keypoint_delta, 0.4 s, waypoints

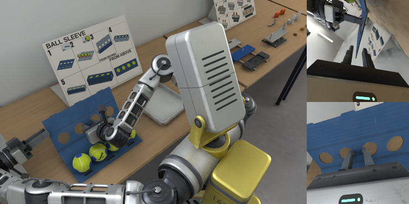R -200 819 689, -59 49 64, 73 0 68, 30. L -340 780 608, 68 -12 73, -59 51 63, 27. Base. Camera 899, 4 70 71, 100 -6 0

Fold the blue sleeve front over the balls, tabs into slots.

R501503500504499503496499496 L509503508502501498496503505 B500500500
